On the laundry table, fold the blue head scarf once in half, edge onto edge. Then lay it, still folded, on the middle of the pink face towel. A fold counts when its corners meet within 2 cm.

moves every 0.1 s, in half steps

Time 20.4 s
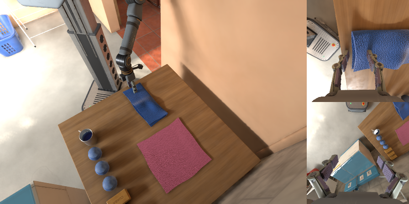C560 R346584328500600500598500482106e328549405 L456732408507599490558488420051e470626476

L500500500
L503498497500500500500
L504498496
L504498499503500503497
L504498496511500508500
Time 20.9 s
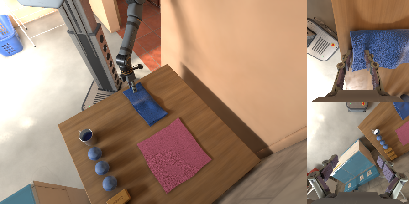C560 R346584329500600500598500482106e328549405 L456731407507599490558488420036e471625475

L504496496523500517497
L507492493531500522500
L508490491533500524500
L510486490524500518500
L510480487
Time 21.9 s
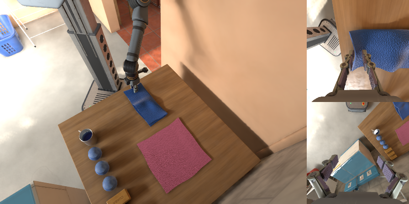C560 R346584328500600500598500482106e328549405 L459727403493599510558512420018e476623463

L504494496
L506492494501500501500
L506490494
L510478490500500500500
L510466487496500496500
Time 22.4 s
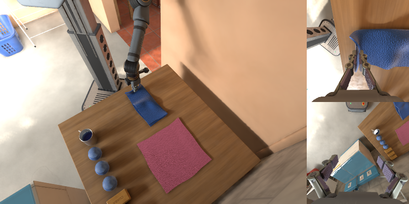C560 R346584328500600500598500482106e328549405 L461724401492599510558513420005e478622461

L507470490
L504480496
hold
hold
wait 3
L499498501
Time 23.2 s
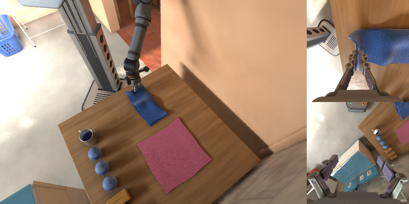C560 R346584328500600500598500482106e328549405 L462721400494599509558511419005e481617460

L499500501
hold
hold
hold
L502464475500498503500
L503428448503498506500
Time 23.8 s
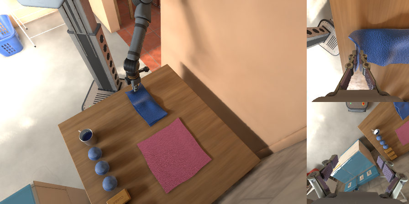C560 R346584328500600500598500482106e328549405 L462721399493599509558511420005e481617459

L502398426504500507500
L499390424507500507500
L496390424507500504500
L497388425506502503500
L499388426
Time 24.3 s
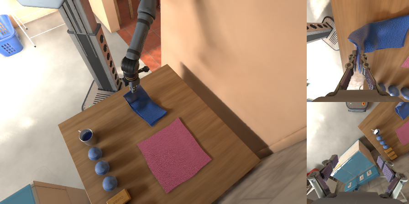C560 R347584328500600500598501482106e328549405 L462699383490599513558517420005e488602444

L505388426501504499500
L510390423500504497500
L516392421497504494500
L520394419493504493500
L521398418491504492500
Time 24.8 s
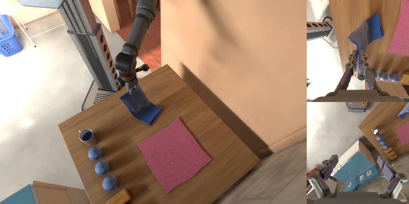C560 R347584328500600500598500482106e328549405 L464677366492599513557515419005e487601436

L519400415491502492500
L510402412490502490500
L501404409489500492500
L493406407487500493500
L490408404484498496500
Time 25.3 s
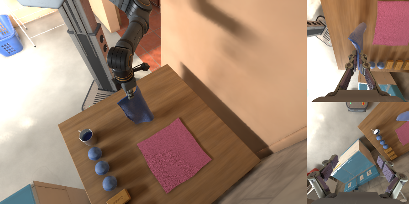C560 R347584328500600500598500482106e328549405 L467657347497600506556507418005e477614424

L489410400480498495500
L497414397476498493500
L507420392470498493500
L522428391465498491500
L539436391460498489500
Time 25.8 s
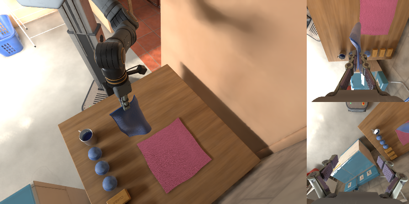C560 R346584328500600500598500482106e328548405 L468640325499599490558492419005e464615406

L558444394457498484500
L573450398457498481500
L586454405456496477500
L596458415456496474500
L605458426456496471500
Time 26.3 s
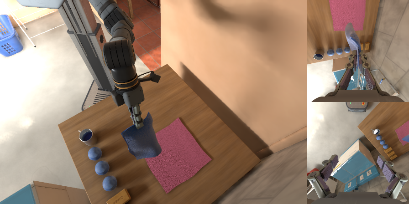C560 R347584328500600500598500482106e328548405 L484630303511592463557463426005e461609399

L609458436459498468500
L614456446460498467500
L617454454460498464500
L618452464461496462500
L618448473463496461500
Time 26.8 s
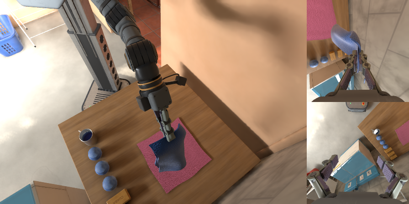C560 R347584328500600500598500482106e328548405 L508622291530574440546434441005e464605399

L617446483467496459500
L607446490471498461500
L575460497480498469500
L538476501
hold
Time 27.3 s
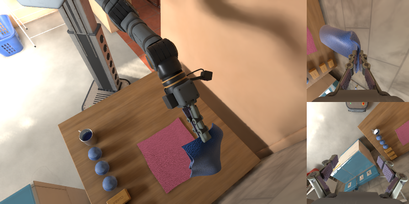C560 R347584328500600500598500482106e328548405 L528614288546554429530416455004e467602401

hold
hold
hold
hold
hold
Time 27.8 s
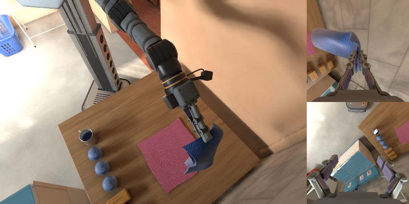C560 R346584328500600500598500482106e328548405 L528613288547553429529415456004e467602401

L496496507
hold
hold
hold
hold
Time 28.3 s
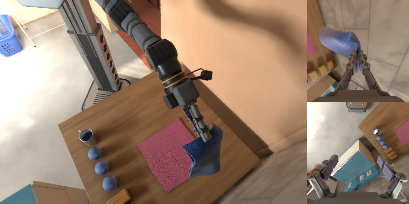C560 R347584328500600500598500482106e328548405 L528613288547553429529415455004e467603401

L497498506
R496508510e500512497 L497504506e496506496
R496520510e500524497 L497516506e496518496
R496536510e500540497 L497530506e496532493
R497548509e500548500 L496544504e494544494
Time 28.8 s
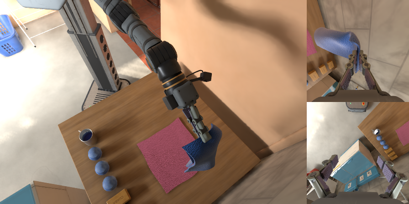C560 R346587328500600500598500482106e328550405 L528616289547553429529415455004e468605401

R497560509e501556499 L496558504e496552496
R497566509e500562497 L497562503e496556496
R496562510e500566497 L497558506e496556496
R496562510e500568494 L497556506e496556496
R495558511e499566496 L497552506e496554496
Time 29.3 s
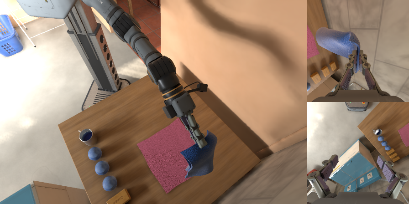C560 R347599328500600500598500482106e328561406 L528629288547553429529415455004e468617401

R495562511e500568494 L497556506e494554494
R495560511e500568494 L497554506e494554494
R496564510e500568494 L496556504e494556494
R496560510e500568494 L497554503e494556494
R496558510e500566494 L499554504e496554493
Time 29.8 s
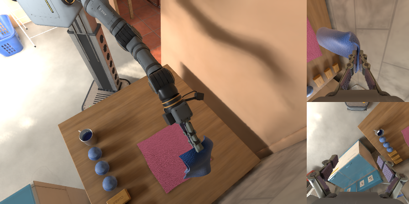C560 R346612328500600500598500482106e328574406 L528641289547553429529415455004e467630401

R496558510e500566494 L497554506e496554496
R496558510e500566494 L497552506e496554496
R496560510e500566494 L497552506e496554496
R496554510e500564497 L499548504e496552493
R497544509e500568494 L497540503e496548493
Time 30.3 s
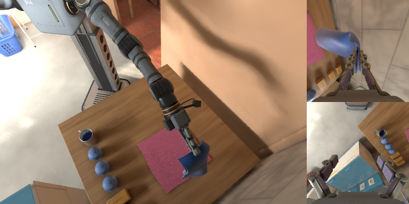C560 R346624328500600500598500482106e328586406 L528653289547553429529415455004e467642401

R497530509e500552494 L496526504e496534493
Re500534494 Le496518493
L497500506
hold
hold
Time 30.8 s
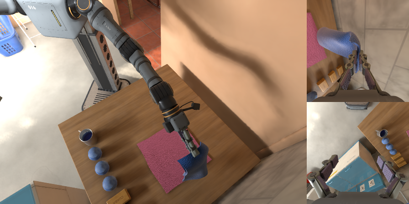C560 R346628328500600500598500482106e328592405 L528657289547553429529415455004e468646401

hold
hold
hold
hold
hold
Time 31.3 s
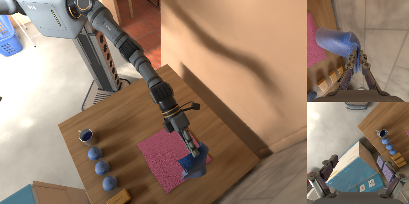C560 R346628328500600500598500482106e328592405 L528657289547553429529415455004e467646401

hold
hold
hold
hold
hold
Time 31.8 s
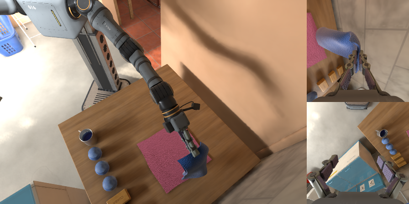C560 R347628328500600500598500482106e328592405 L528657289547553429529415455004e467646401

hold
hold
hold
hold
hold
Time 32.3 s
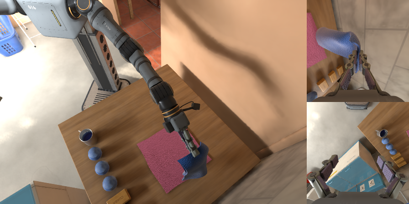C560 R347628328500600500598500482106e328592405 L528657289547553429529415455004e467646401

hold
hold
hold
hold
hold
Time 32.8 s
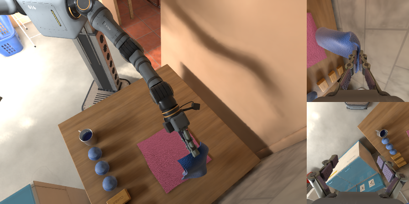C560 R347628328500600500598500482106e328592405 L528657289547553429529415455004e467646401

hold
L506502491491500494500
L515508476484500490500
L522514466477500486500
L525516463476500485500
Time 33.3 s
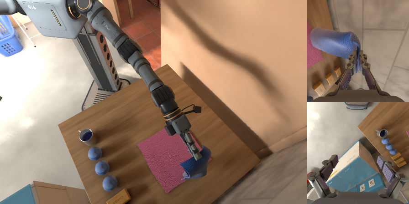C560 R346628328500600500598500482106e328592405 L530659285548547426526412461004e466646399

L521522467477500486500
L517526474481500488500
L507536487487500490500
L500540500
L488540519499500499500
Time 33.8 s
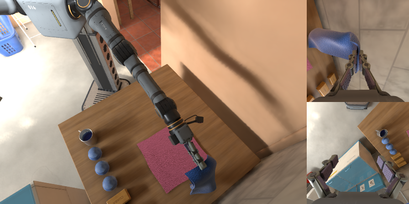C560 R347628328500600500598500482106e328592405 L534665279551534421519406471004e461642394

L478536537501500501500
L467530554503500503500
L458526563503500503500
L454524567506500503500
L453526569507502504500
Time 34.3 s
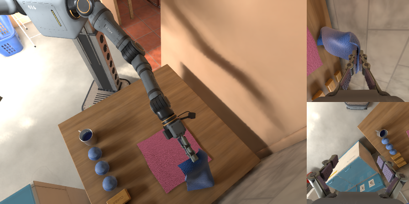C560 R347628328500600500598500482106e328592405 L528673289551536422520407470004e469657409

L452532570507502504500
L453538571509502506500
L453546574509500506500
L453554574510500507500
L453560574511500508500
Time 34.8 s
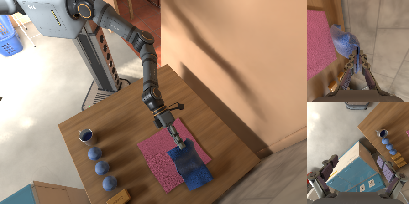C560 R346628328500600500598500482106e328592405 L518681303550542424523409465004e480655427

L452564573511500508500
R496500507 L453566571511500508500
L454568570511500508500
L457570570510500507500
L459570568510500507500
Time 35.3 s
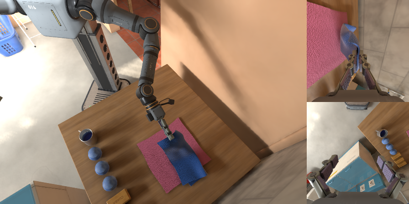C560 R346628328500600500598500482106e328592405 L509696317548549427527413459004e487644436

L460570567510500507500
L463568561510500507500
L467564557509500506500
L470562551509500506500
L472558546507500504500
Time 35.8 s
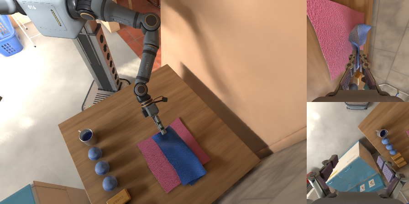C560 R346628328500600500598500482106e328592405 L501711328546555430530417454004e489642440

L475556543507500504500
L477552539507500504500
L479550536507500504500
L483546529
L486544523504500504500
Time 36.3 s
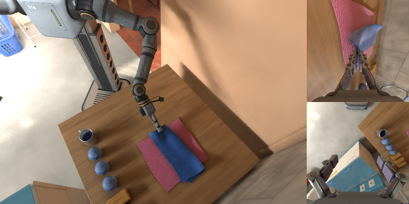C560 R346628328500600500598500482106e328592405 L497723336544560433533420450004e486652445

L490532516
L493518510
hold
hold
hold
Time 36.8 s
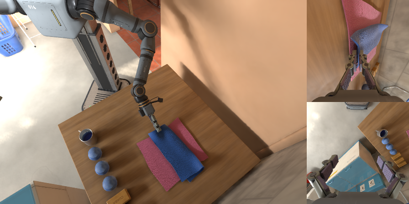C560 R346628328500600500598500482106e328592405 L495727337543561434534421449004e484657447

L496498510
L490498519
L488498521
L488498521501500501512
L492498514
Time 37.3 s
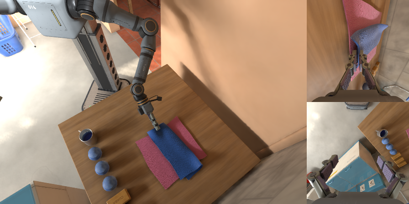C560 R346628328500600500598500482106e328592405 L494727340543561433534421449008e485654448

L494500509
hold
hold
hold
L499496504
L496494507
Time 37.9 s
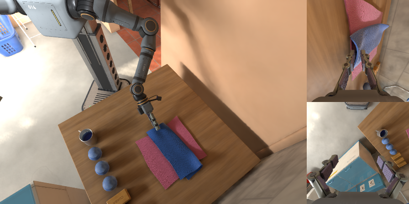C560 R346628328500600500598500482106e328592405 L493728340543562434534421449016e485654448

L495494511
L490488519503500500500
L486482523506500503503
L478476517509500506500
L470472508510500507509
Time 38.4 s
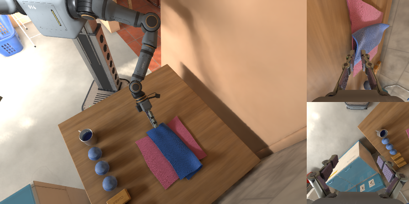C560 R346628328500600500598500482106e328592405 L491725343542564436535423447020e488645445

L459462491513500507500
L452446475514502503510
L464426457515510493500
L482412444517518480510
L505408438515524470500
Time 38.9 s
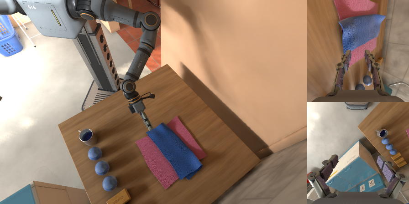C560 R346628328500600500598500482106e328592405 L484713335541569440529428436040e489640439

L519412437516526466500
L529418439515528464500
L532422439514530463500
L532426439514530463500
L532430439515530464503
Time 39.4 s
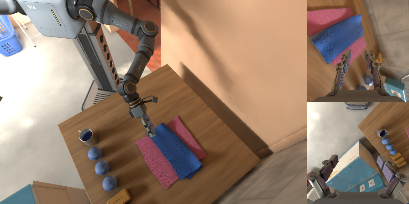C560 R346628328500600500598500482106e328592405 L490697322545565439497433425040e485650435

L533434440514530466500
L536438440514532466504
L539442440514532466500
L540446441515532464500
L543452441514530463500
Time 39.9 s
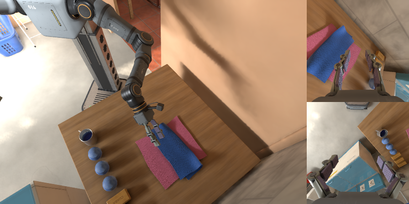C560 R346628328500600500598500482106e328591405 L498685308546562437465447423045e478658427

L546458444514530463500
L549466444512528462500
L550470448512528462503
L550478451512526462500
L550482454514526460504
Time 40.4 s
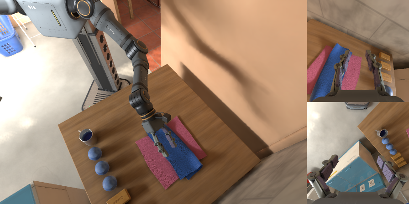C560 R346628328500600500598500482106e328591405 L508679296548557433438468428048e471661416

L549490458514524460500
L546496461515524459500
L542502465516522460500
L536504468516522460500
L531508471516522460500
